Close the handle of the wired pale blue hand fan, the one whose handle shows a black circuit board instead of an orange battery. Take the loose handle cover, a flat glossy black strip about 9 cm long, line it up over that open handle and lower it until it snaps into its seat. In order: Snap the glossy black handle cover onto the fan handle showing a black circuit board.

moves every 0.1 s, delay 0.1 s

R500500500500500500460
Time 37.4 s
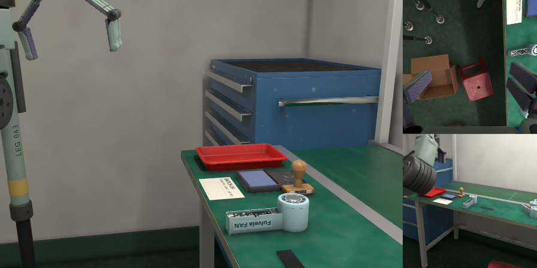C514 R450506414511599512599489502120e391502359

R508504497500500500460e497497501
R520510493499499501460e494488504
R534516489498498501500e492477509
R546521485498498501500e501475510
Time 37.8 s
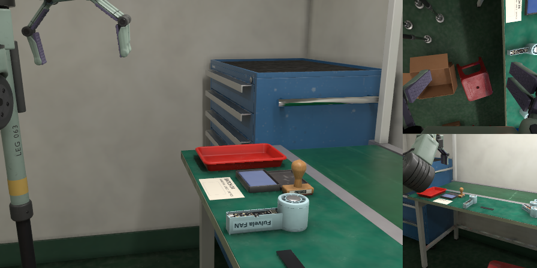C514 R456509412509599511599490504120e390500359

R550524482498498501460e518489505
R551526481498497500460e531503500
R551527482498497500461e535508500
R552528483497497500500
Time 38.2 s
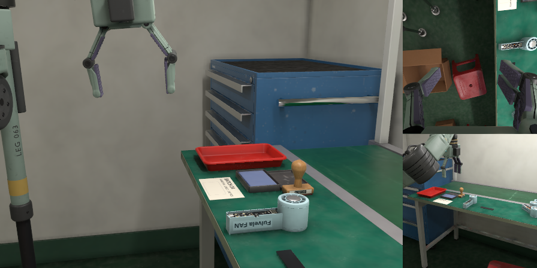C514 R477520405506599509599493508092e397495362

R551529483497497500500
R549529483497498500500
R550531483497498500500
R549531484497497500500
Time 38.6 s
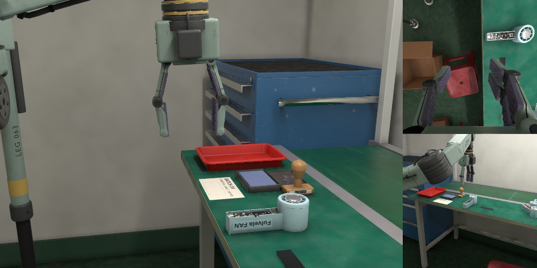C514 R498532398503600506599496512066e414499363

R548532485497497500500
R547534485497497500500
R547536485497498500500
R545537484497498501500
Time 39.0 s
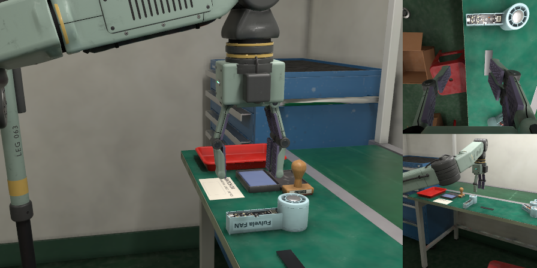C514 R519546391501600503599498516066e430505368

R539534486498497500500
R530528490498498500500
R517517495498499499500
R507507499
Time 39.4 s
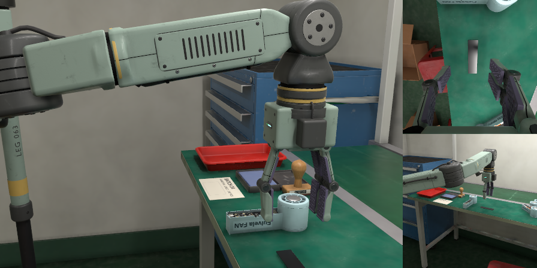C514 R533559385499600501598501519066e444511375

R502501500
hold
R500500500500500500470
R500510500
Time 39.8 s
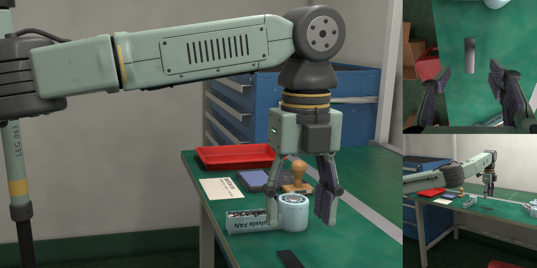C514 R534560385500600500598500519066e445512375

R501524500
R501534500
R501536500
R500529501
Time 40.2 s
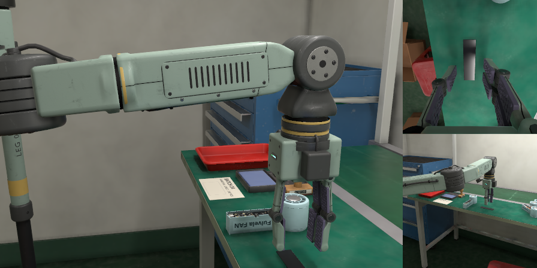C514 R534571385500600500598500519041e445517374

R500520501
R500510500
R501506499
hold
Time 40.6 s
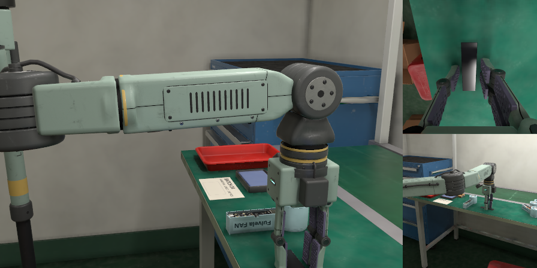C514 R534578385500600500598500519036e445521373

R500503500
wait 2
R500502500500500500490
R500502500500500500490
R500502500500500500490
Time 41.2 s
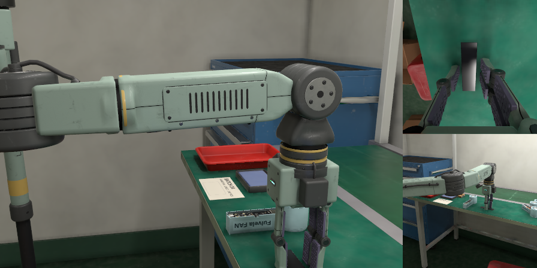C514 R534578385500600500598500519036e445521373

R501502500500500500487
hold
hold
R500501500500500500493
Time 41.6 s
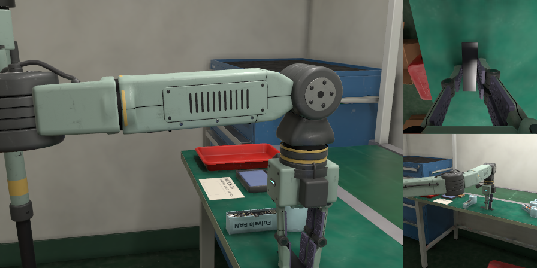C514 R534578385500600500598500519025e445521373

R500501500500500500504
hold
hold
R500492500500501500500
R500483501500504500500
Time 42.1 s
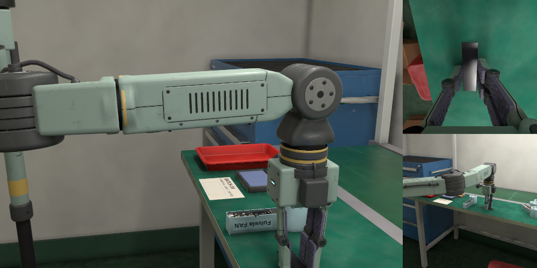C514 R534578385500600500598500519024e445521373

R499476503500514500500
R497475506500525500500
R495476510500531500500
R494479514500531500500
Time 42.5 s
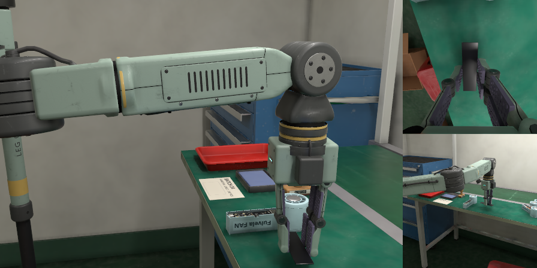C514 R534570387500600500600500499024e445516374

R492484518500531500500
R490488521500532500500
R490493522501531501500
R490496525501531501500
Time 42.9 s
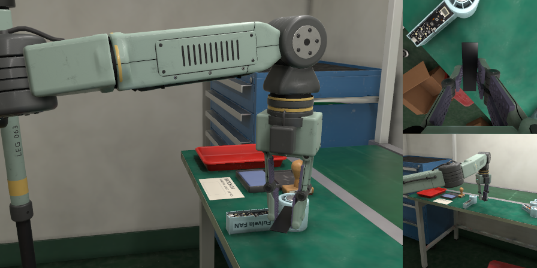C514 R530562394501600499588499453024e443511374

R490499525500531500500
R489500524500532500500
R489502524501532500500
R490503522501530500500
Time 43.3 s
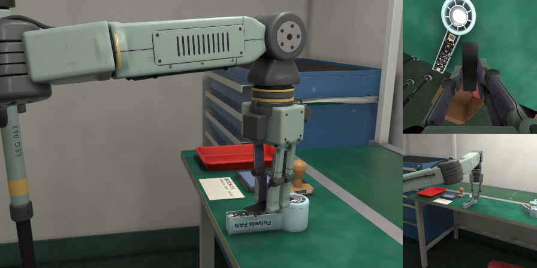C514 R526561405500600499557499418024e441508374

R491503519500527500500
R493502515500520500500
R496501508501511500500
hold
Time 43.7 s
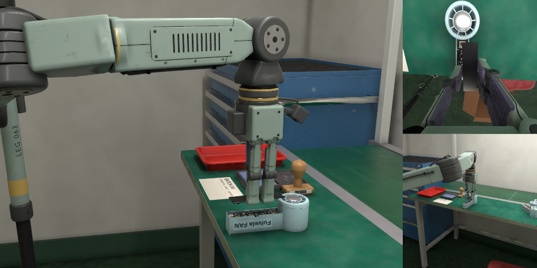C514 R522563413500600499522499403024e441505374

R500500500
hold
R500501501
R499505504
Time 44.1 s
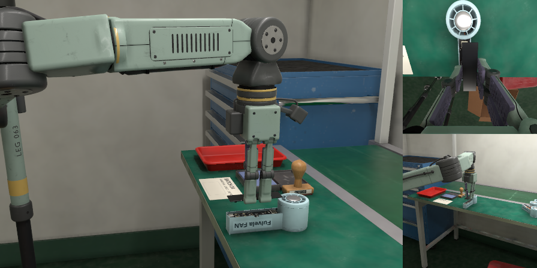C514 R522563414500600500519500402024e440505374

R499509507500501500500
R499512507
R500513505
R500512502
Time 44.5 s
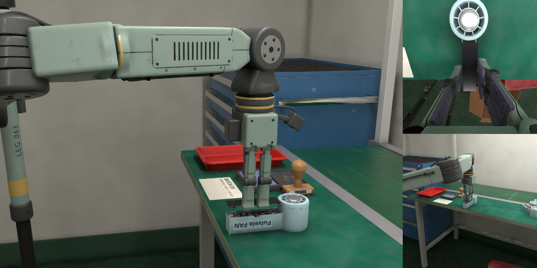C514 R521567416500600500518500402024e441506374

R500509501
R500505500
hold
hold
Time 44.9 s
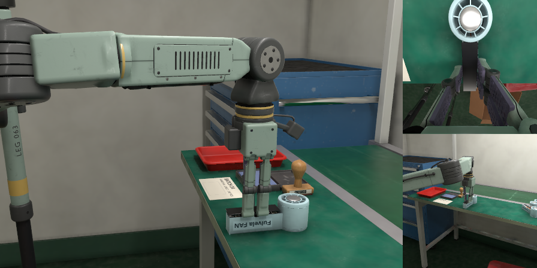C514 R521570417500600500518500402024e442508374

hold
R500501500
R500502500
R500503500
R500503500
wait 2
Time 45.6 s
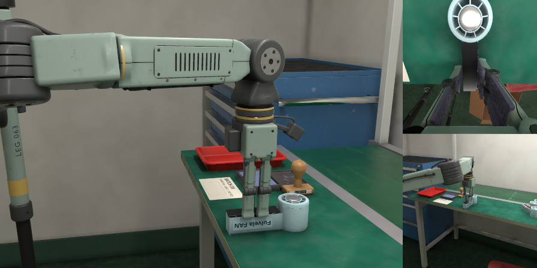C514 R521571417500600500518500402024e442509374

R500503500499500500515
R500502500499500500506
R500502500500500500500
hold
hold
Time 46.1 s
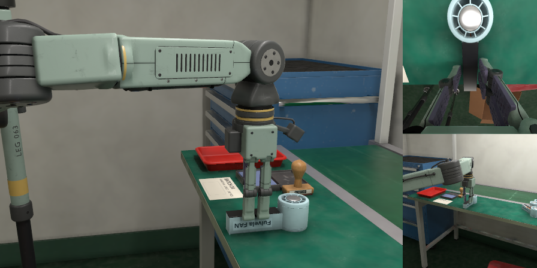C514 R521571417500600499518499402031e442509374

R500499500
R500497500
R500493500
R500492500
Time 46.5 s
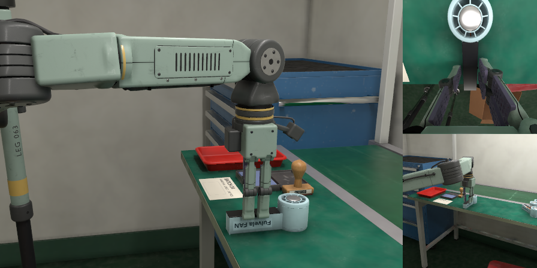C514 R521571417500600500518500402030e442508374

hold
hold
hold
R500500500500500500469
hold
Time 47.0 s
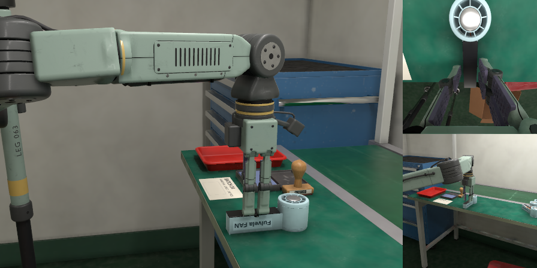C514 R521569417500600500518500402030e442507374

hold
hold
hold
hold
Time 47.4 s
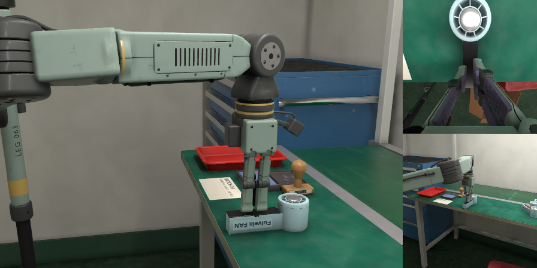C514 R521569417500600500518500402006e442507374

hold
hold
hold
R500501500
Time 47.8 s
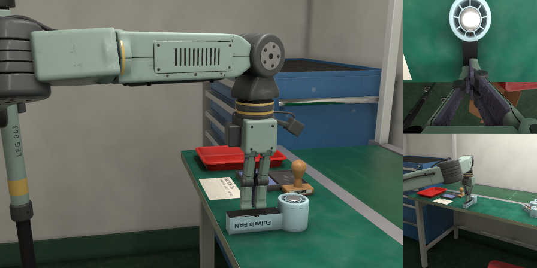C514 R521569417500600500518500402000e442507374

R500503500
R500507500
R500508500
R500508500
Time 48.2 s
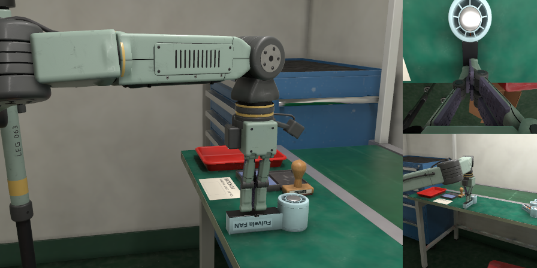C514 R521570416500600500518500402000e442508374

R500507500
hold
R499503500
R499496500
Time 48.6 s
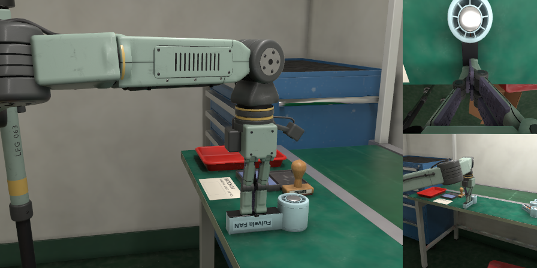C514 R522571417501600500518500402000e442508374

R499493500
R500494500
R500498500
hold
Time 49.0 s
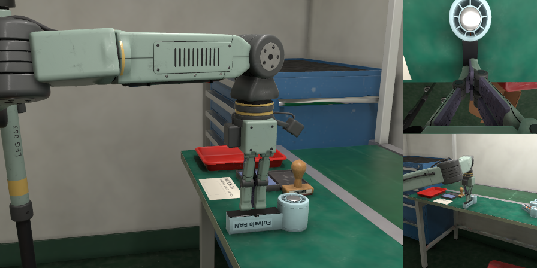C514 R521569417500600500518500402000e441508374

hold
R499489500499500493540
R498479500497500486540
R493472500496500482540
R489471502496500481540
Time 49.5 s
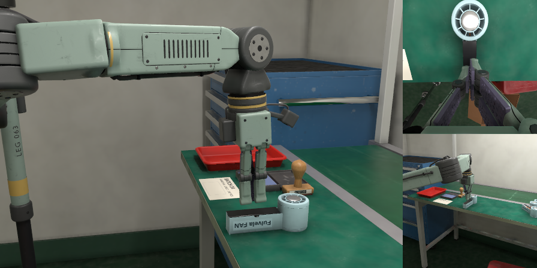C514 R521564417510599498518496402002e437504372

R484470504496500480540e463491485
R480470505496500481540e466504483
R477472505496500482540e466504485
R478476504497500484540e468499490
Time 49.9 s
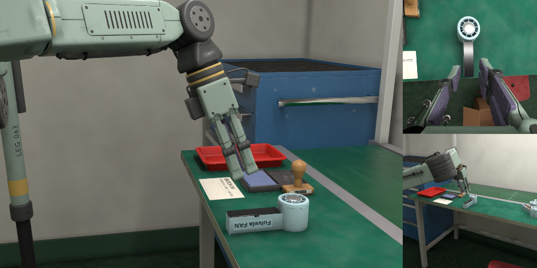C514 R514551418539592492515485402036e421501365

R485486503498500491535
R495496501
R501501500500500500500
hold
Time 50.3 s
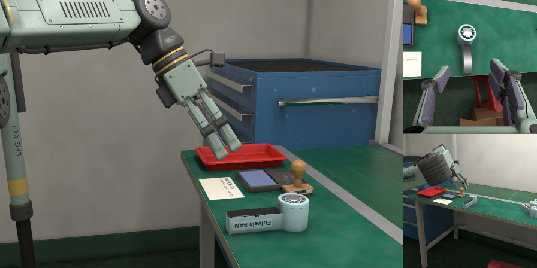C514 R508545419552585488512479403072e412500362

hold
R500500500
hold
hold
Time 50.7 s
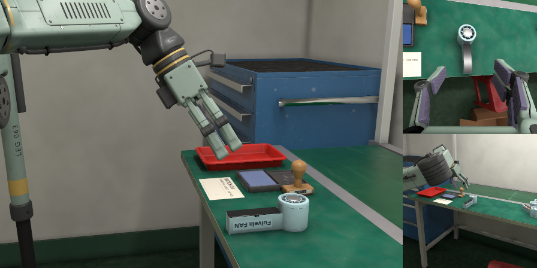C514 R508545419552585489512479403080e412500362

hold
hold
hold
hold
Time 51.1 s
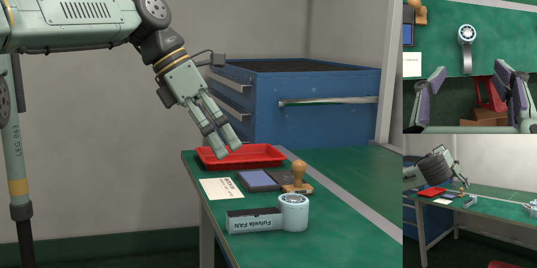C514 R508545419552585489512479403080e413500362

done
